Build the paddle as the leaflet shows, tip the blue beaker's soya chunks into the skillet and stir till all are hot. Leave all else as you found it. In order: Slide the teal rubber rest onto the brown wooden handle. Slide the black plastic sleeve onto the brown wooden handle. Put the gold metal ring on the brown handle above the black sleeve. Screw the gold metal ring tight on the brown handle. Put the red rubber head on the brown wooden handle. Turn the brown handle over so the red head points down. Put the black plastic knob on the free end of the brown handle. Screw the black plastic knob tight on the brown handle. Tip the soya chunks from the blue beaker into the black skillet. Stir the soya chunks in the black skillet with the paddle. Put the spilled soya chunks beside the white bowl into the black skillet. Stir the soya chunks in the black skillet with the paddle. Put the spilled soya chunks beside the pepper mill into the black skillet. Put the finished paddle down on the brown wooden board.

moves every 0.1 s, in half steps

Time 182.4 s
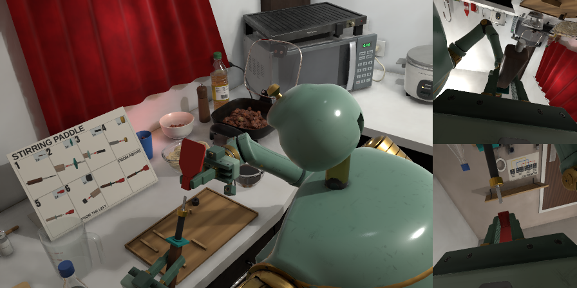C530 R470636444440486421580501439021e562684501 L461680434561484577421499562026e463697329

hold
R502512498498502502500
R500524496496502504500
R498524494
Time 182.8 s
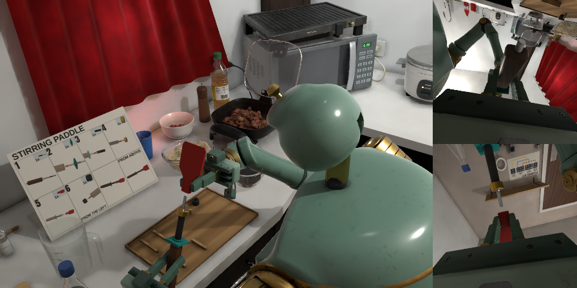C530 R470639444440484422579501439021e563687499 L461680434561484577421499562026e463697329

R496520494
R496518492
R496516492
hold
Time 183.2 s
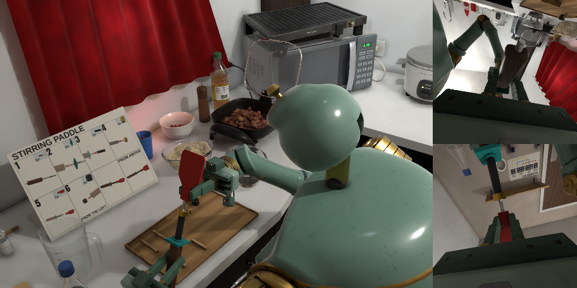C530 R469642442440484422579501439021e564689497 L461680434561484577422499562026e463697329

hold
hold
R498512496
R494522492 L500498500
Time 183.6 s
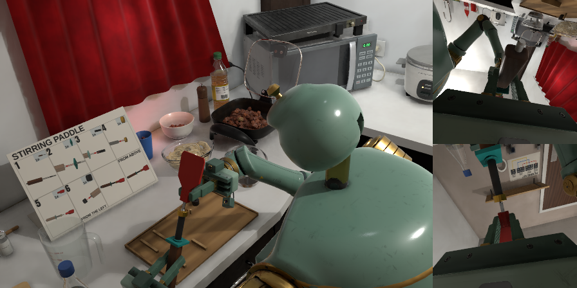C530 R468643442440484422579501439021e564690496 L461680434561484577422499562026e463697329

R492528488502500498500
R494528488
R494532488504500496500
R492534486506500494500
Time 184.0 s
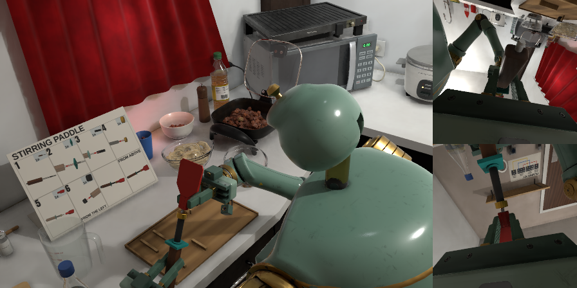C530 R467647441439483422579501438021e564692493 L460682433561485578421499562026e463696328

R494526488
hold
R498516492506498496500
hold
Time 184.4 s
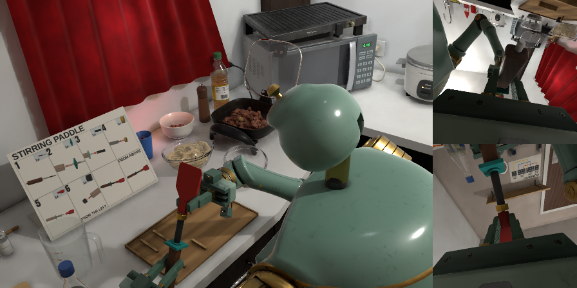C530 R467649440439484422579501438021e564692493 L460682433561485578421499562026e463696328

hold
R500508496504500496500
R504498498502500498500
R504490502
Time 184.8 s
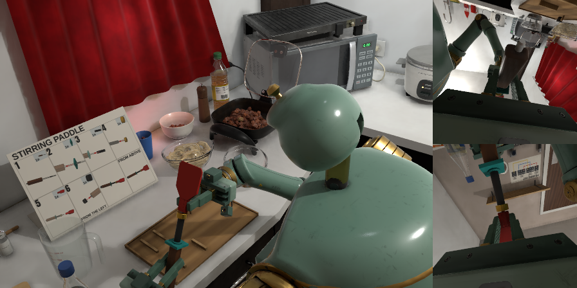C530 R467648440439484422579501438021e564692494 L461681433561485578421499562026e463696328

R506488504500498500500
R504490502
hold
hold
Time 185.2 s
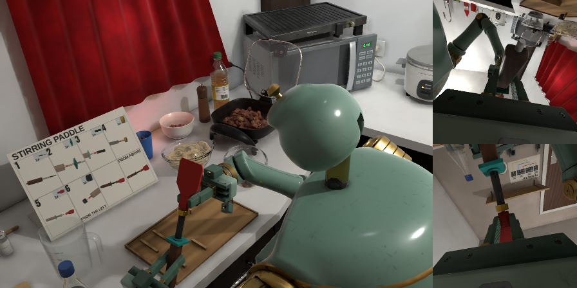C530 R467647441440485422579501439021e564691495 L461680434561484577422499562026e463697329

hold
R502498500498500502531
hold
R502498500500500500500
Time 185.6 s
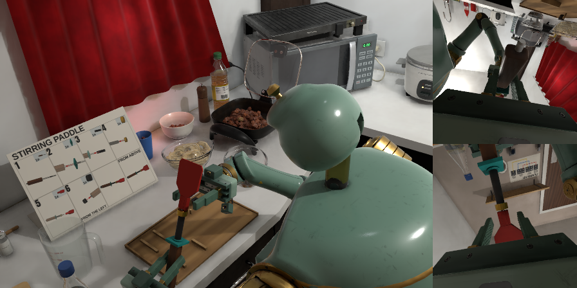C530 R467647441440484422579501439052e564691494 L461680434561484577421499562026e463697329

hold
R512502514
R529506535
R537512551506498500500
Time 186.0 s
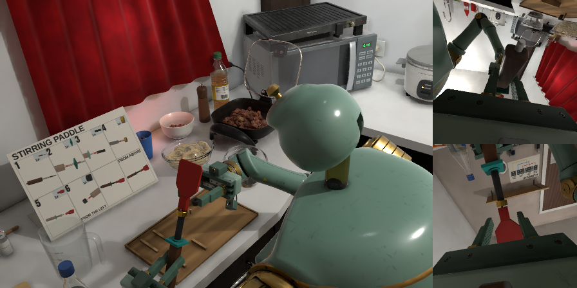C530 R470647444439484422579501439052e567691496 L461680434561484577421499562026e463697329

R535522557516496502500
R523528554526496502500
R509530542534496501500
R501530534538494501503 L500496500496498500500
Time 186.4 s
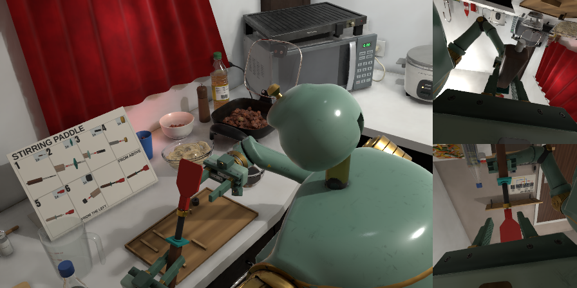C530 R475654456442501419581514443053e573686501 L461680434561484578421499562026e463697329

R499532530538494499500 L496492504484496504500
R499532530538494499495 L492486506474492506500
R497530530538494499500 L492482508468490505500e470474487
R497530530538494501500 L492480510466490499500
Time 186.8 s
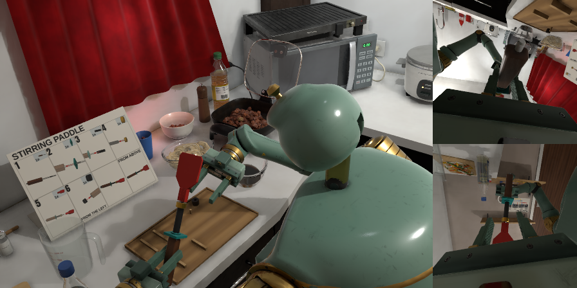C530 R475661463446524419583529453050e571679507 L459678436556503583418509556026e458692326

R499530532538494501500 L490478512466488495500
R499530534538494499500 L492478512468488491500
R497530532538494499500 L496478510472490486500
R497530532538494501503 L496480510474490482500
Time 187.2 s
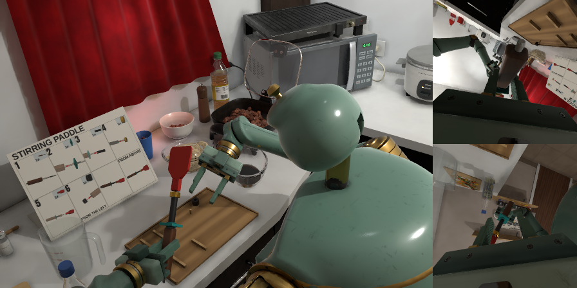C530 R474667469449543425585540465050e569673511 L458674438551518584415525546026e450686326

R497530534538494501500 L494480512474488480500
R499528534538496501500 L496480514474488478500
R499528534538496501496 L498480514474488476500
R499528534538494499495 L498482512476488476500
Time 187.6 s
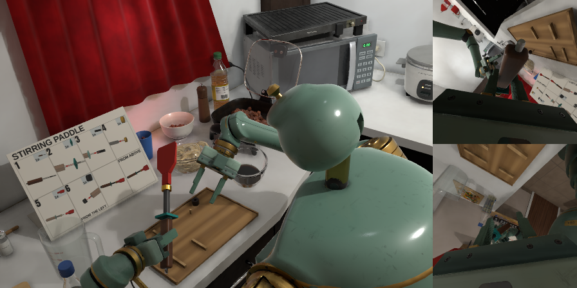C530 R473674477451562438585549481049e568669513 L457670441547528584417547531026e444681329

R497528534538494499500 L498484512480488478500
R497528536538494501500 L498484512480488476500
R497526536536494501500 L498482512480488474500
R497526536536496501500 L498484512478488474500
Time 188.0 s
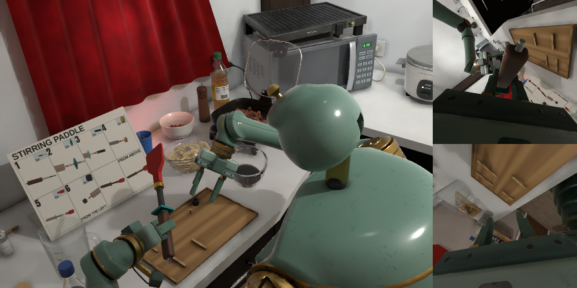C530 R472680486454578458586552502048e566666514 L456667444544535582427567511026e440678333

R497526536538496501503 L498486512478488474500
R499526536538494499500 L498484512480486474500
R497524536538494499500 L498486514480486474500
R497524536538494501495 L500486514478486472500
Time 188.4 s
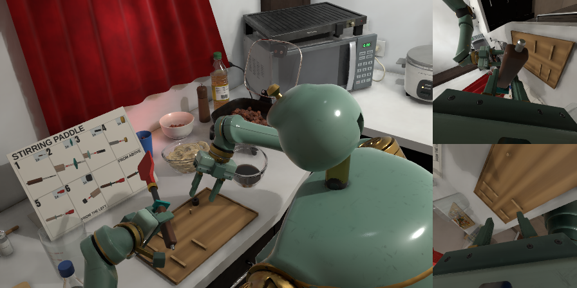C530 R471686494455587480585549520051e564665514 L456664448543541580441580491026e437675339

R497524536538494501500 L500486512478488472500
R499524538538496501500 L498486512480488474500e492494528
R497524538538496501500 L498488510482488476500
R497524538538494501500 L500488510484488476500
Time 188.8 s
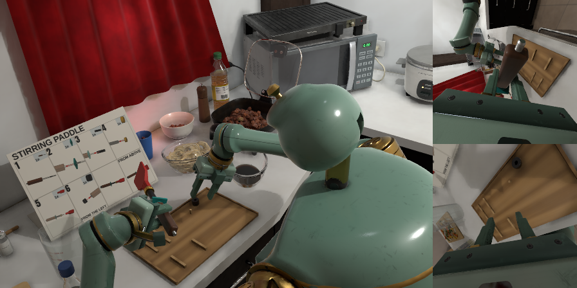C530 R471692502455589503584541536046e564666514 L455662450544546577459587472026e435673345

R497522536538494501500 L500488512482486474500
R497520536538494501503 L500488512480486472500
R497522536538494501500 L498488512478486472500
R497520536538494501495 L498490512478486472500
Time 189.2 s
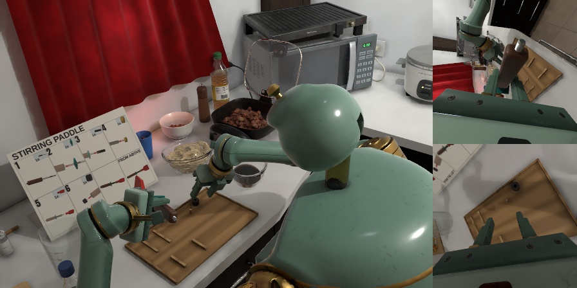C530 R470697510454585525581529550049e564669513 L455659453546549574481587454026e434671350

R495518536538494501500 L500490512480486472500
R495520536538496501500 L500490510480486474500
R497520536538496501500 L500490510478486474500
R497518536538494501500 L498490512478486474500
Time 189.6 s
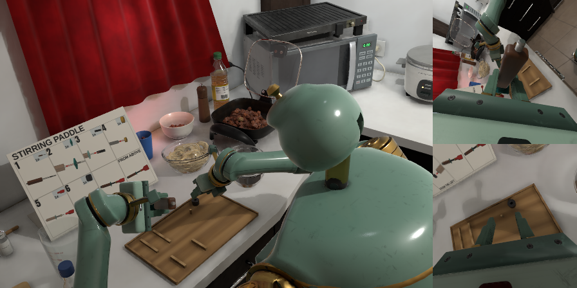C530 R469701518452574546579514560044e565671511 L455658455548553570504578438026e433668355

R497518536538494501500 L498490512478486472500
R497516532534494501503 L500492512478486472500
R496512526530496501500 L500492510478486474500
R498508518520496502497 L500492510480486476500
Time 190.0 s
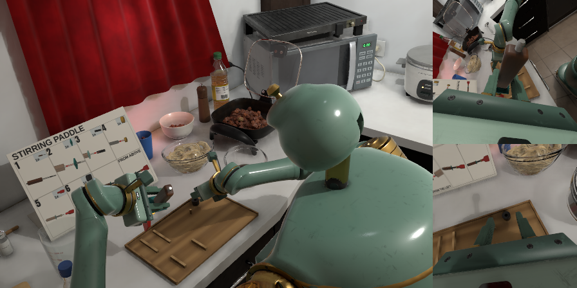C530 R468704525450563560577500564047e566673510 L454657458552555566523565428026e432665361

R500504506508498502500 L500492510482486476500
L500492510480486476500
L500494510478488476500
L498494510476488476500e502492526
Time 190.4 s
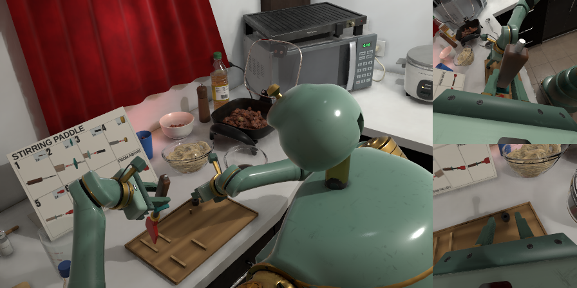C530 R468705525449560562576499565043e567674510 L454655460556556561543544421026e432663365

L500494510476486474500
L500494510476486474500
L500494510476486476500
L498494510474486476500
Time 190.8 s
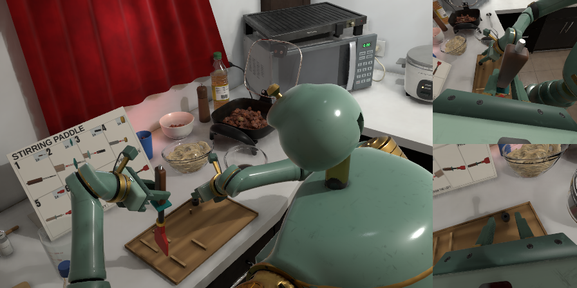C530 R468705525449560561576499565043e567674510 L454654463559557557556522420026e432661370

L500494510474486476500
L500494510474486476500
L498496508474486476500
L498496508474488476500
